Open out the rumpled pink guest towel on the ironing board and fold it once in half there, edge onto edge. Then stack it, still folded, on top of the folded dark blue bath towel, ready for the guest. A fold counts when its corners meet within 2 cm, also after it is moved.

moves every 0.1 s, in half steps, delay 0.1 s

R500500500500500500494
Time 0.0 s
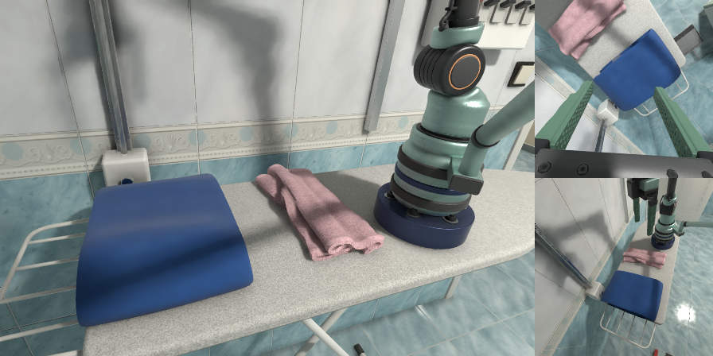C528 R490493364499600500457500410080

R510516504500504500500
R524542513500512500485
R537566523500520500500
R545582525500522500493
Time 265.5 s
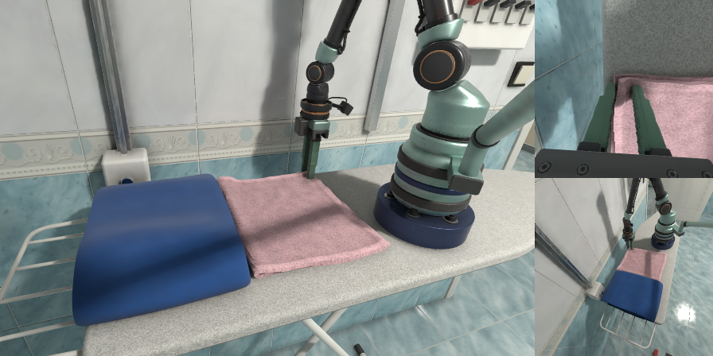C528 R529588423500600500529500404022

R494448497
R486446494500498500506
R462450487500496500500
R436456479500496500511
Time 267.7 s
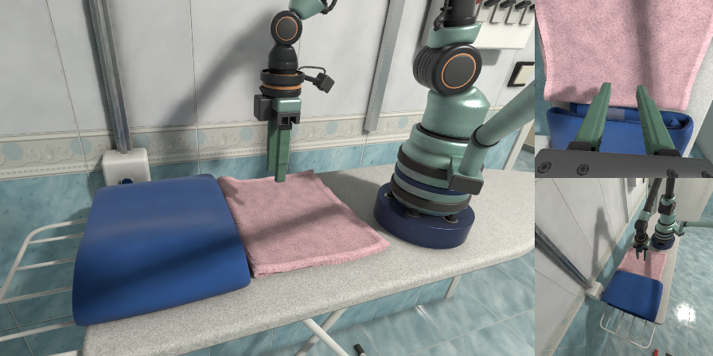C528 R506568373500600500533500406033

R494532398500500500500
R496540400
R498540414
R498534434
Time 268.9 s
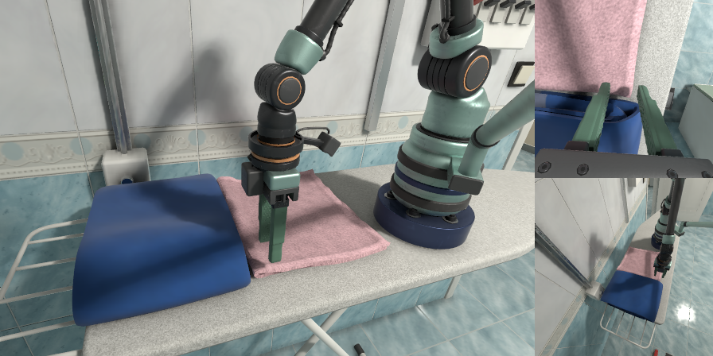C528 R503584343500600500533500406036

R497532497
R500520500
hold
R500502500
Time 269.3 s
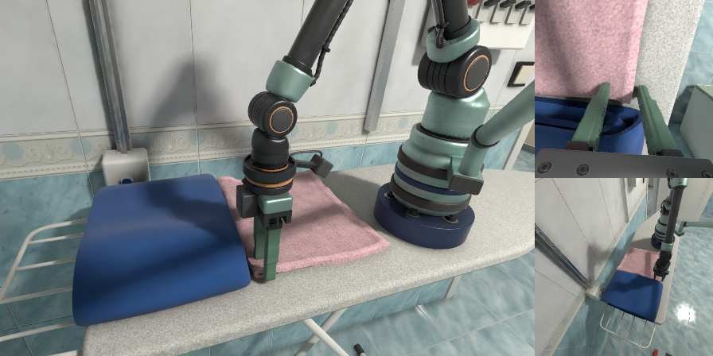C528 R503590342500600500533500406036

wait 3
R500502500
R500504500
hold
R500502500500500500482
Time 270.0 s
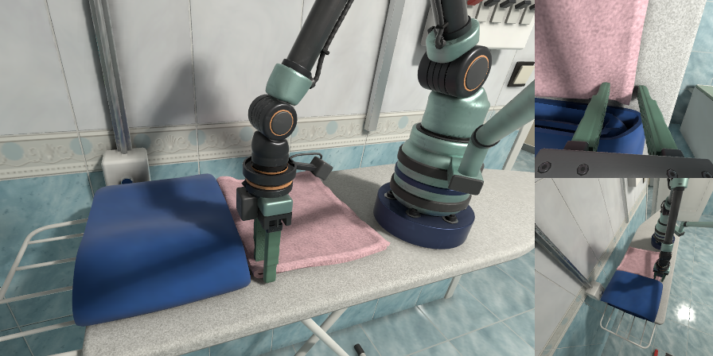C528 R503590342500600500533500406036

hold
hold
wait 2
R500502500
R500504500
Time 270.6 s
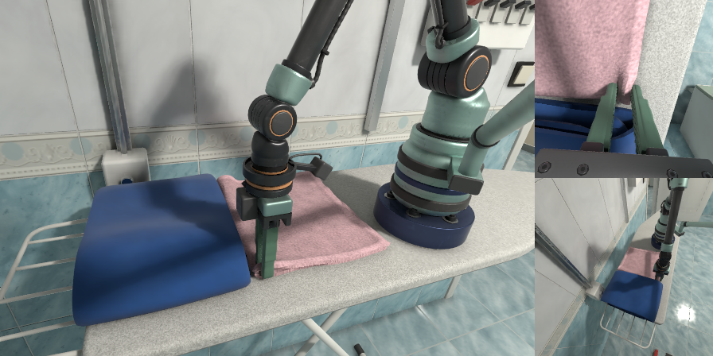C528 R503591342500600500533500406018

hold
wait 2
R500504500500500500491
R500504500500500500491
R500502500500500500491
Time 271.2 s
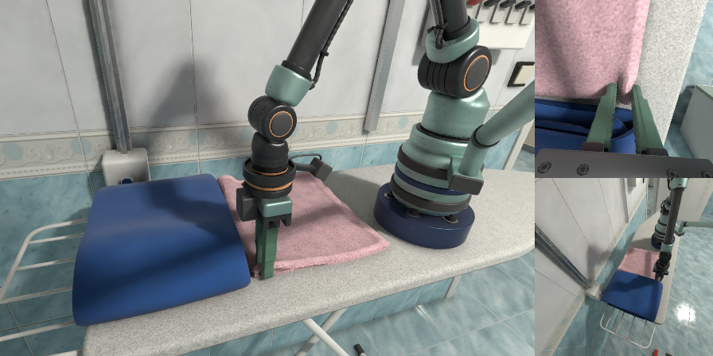C528 R503591342500600500533500406010

R500502500500500500495
R501504499500500500495
hold
hold
hold
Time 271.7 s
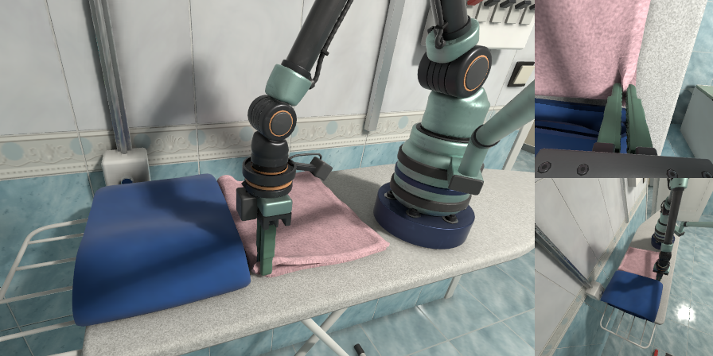C528 R503591342500600500533500406005

R503488500
R504470499
R504456499
R501446501
R499440501
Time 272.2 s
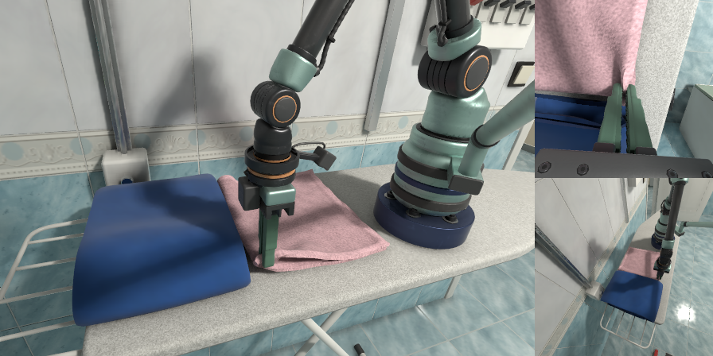C528 R504583342500600500533500406005

R496440499
R492444494
R483450492
R469464486
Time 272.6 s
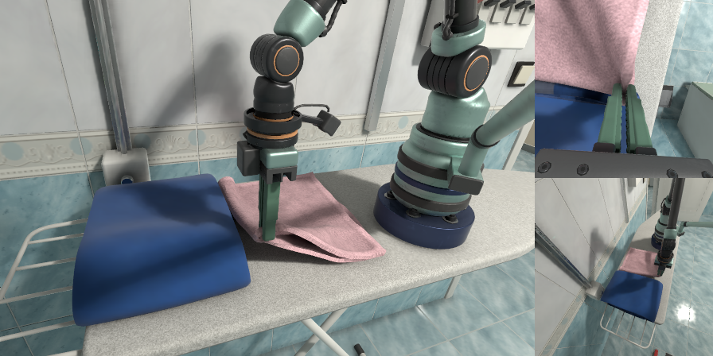C528 R502571342500600500533500406005

R456482482
R453494482
R458500483
R465510487
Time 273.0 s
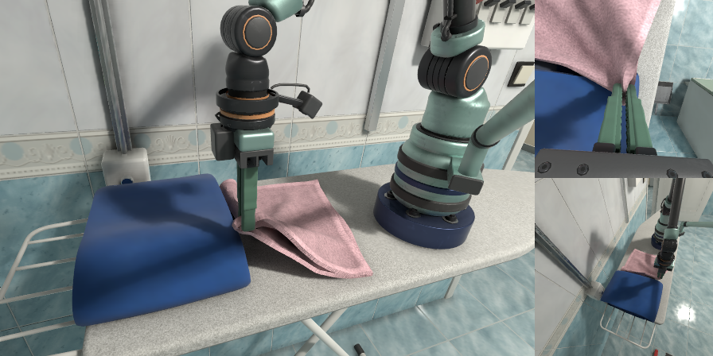C528 R493567338501600500533500406005

R472518489
R477520492
R486518494
R494510497499502501500
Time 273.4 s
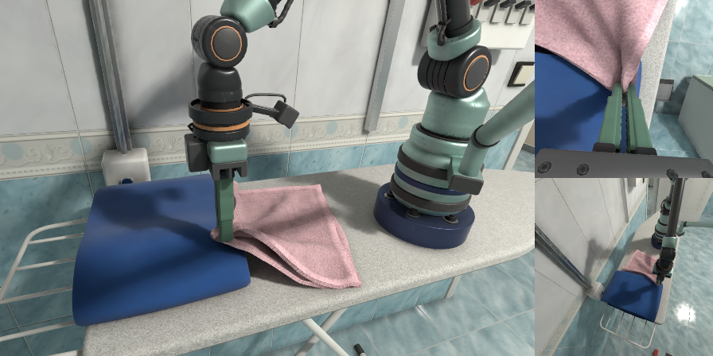C528 R488571336501600500533500406005

hold
R500500500499500501500
hold
hold
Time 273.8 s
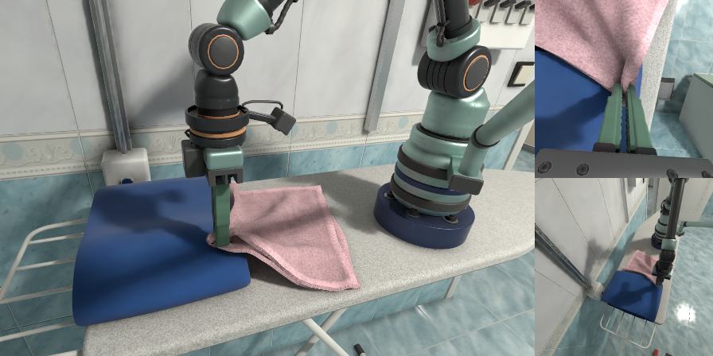C528 R487572336500600500532500405005

R500500500500500500524
hold
hold
hold
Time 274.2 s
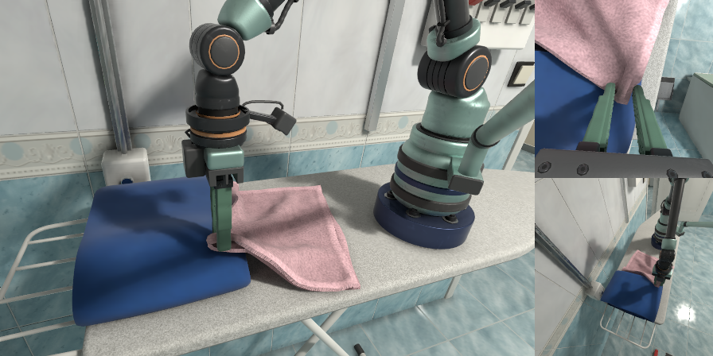C528 R487572336500600500532500405029

hold
hold
R500472500
R499448501
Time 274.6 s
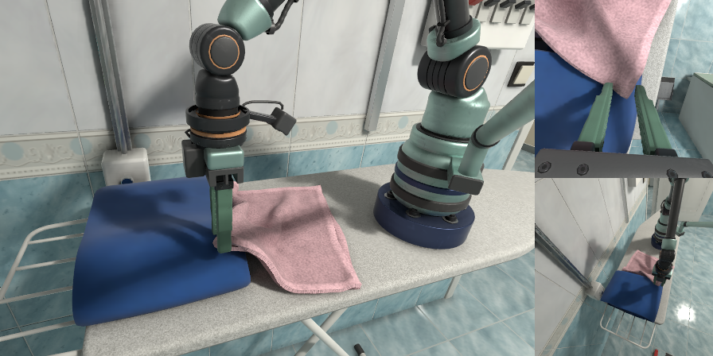C528 R487569336500600500532500405029

R500452508500494500500
R501470521500486500506
R503484548500470500500
R504490572500454500510
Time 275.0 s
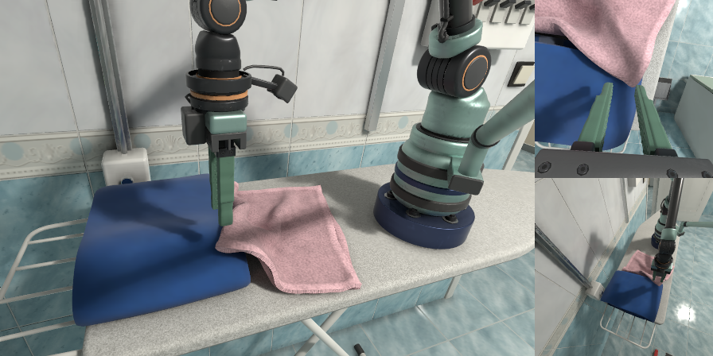C528 R487562341499600500543500410035

R504494592500442500500
R504496600500436500500
R504498600500436500500
R504500592500438500500
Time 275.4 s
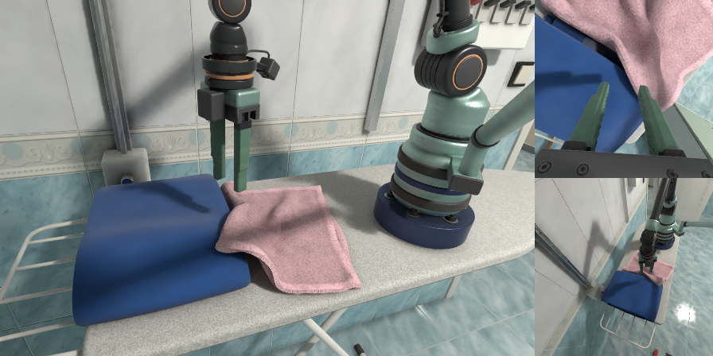C528 R488560362499600500578501438039

R503504582500440500500
R503508574500444500503
R502516569500446500500
R500522565500446500500
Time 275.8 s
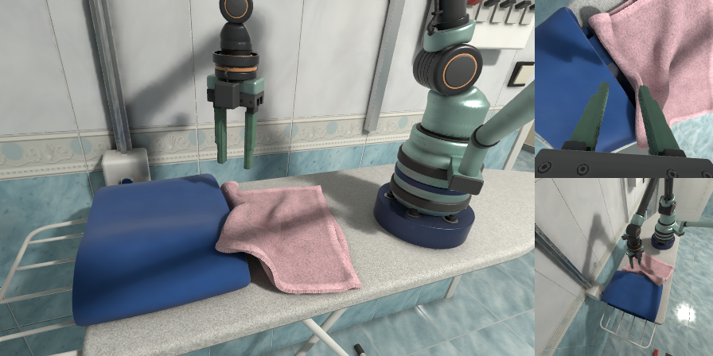C528 R489562379499600500597501476042

R500528562500444500500
R500530559500444500500
R500530551500452500500
R499524538500462500500
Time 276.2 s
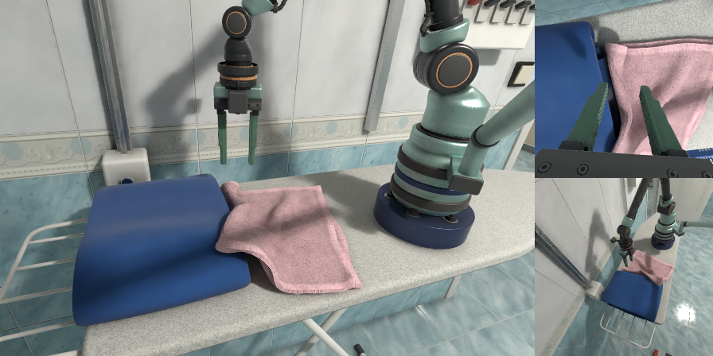C528 R489569391499600500599501515042

R499514521500478500500
hold
hold
hold
R497500503500526500500
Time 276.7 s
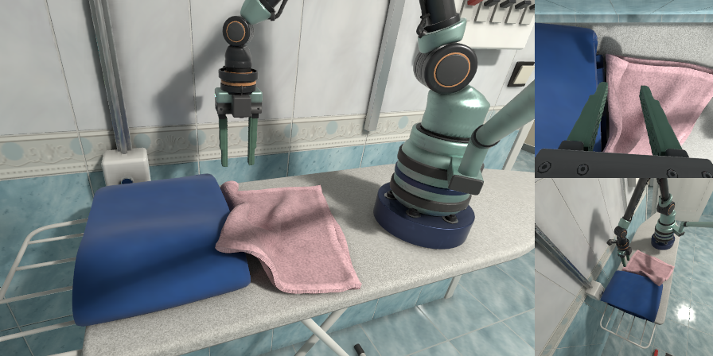C528 R488570394499600500597501524042

R494500506500552500500
R494500508500566500500
R492498509500574500500
R490498510500574500500
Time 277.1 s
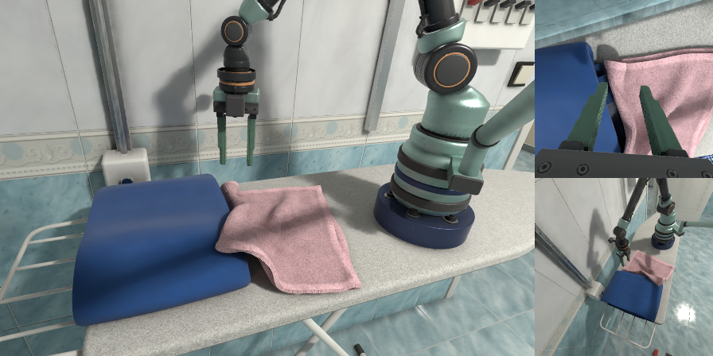C528 R487570396499600500599501485042

R490500510500570500500
R490502507500568500500
R490500507500566500500
R490500507500560500500
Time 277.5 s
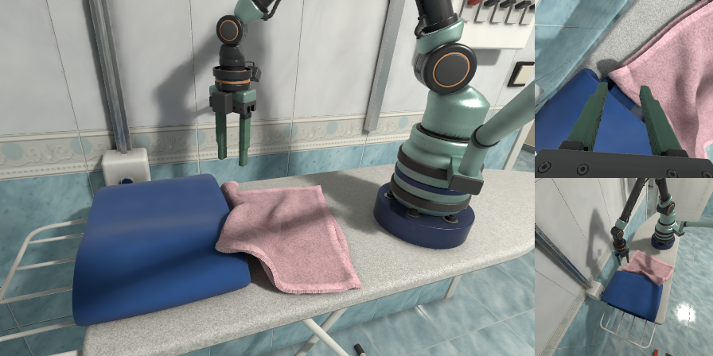C528 R485570397499600500578501437042

R489504506500556500500
R490518504500554500500
R490532504500550500500
R492538503500538500500
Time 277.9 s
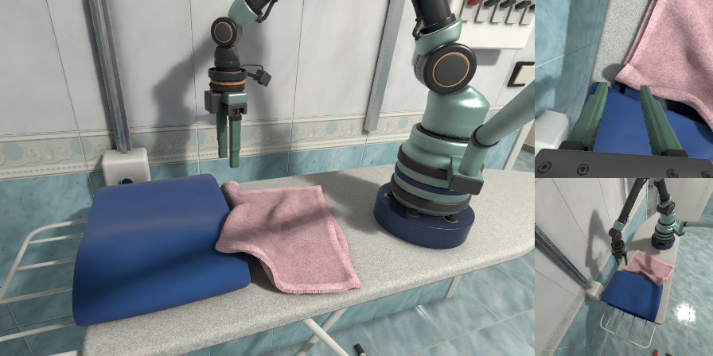C528 R483573399500600500545500411042

R493536501500528500500
R497522500500514500500
R497508500
hold
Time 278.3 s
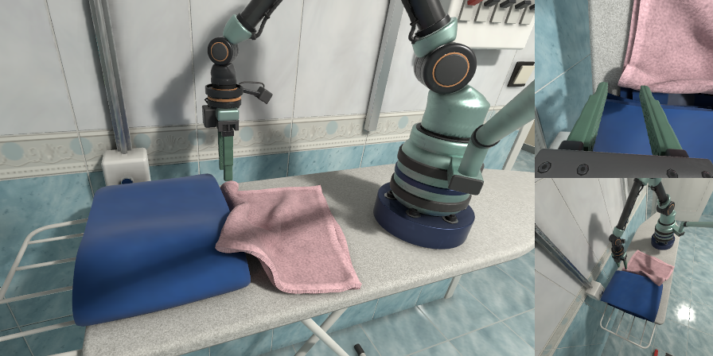C528 R482579399500600500529500404042

R500500500500500500500
hold
R501508499500502500500
R500518497500502500497
R501526496500502500500
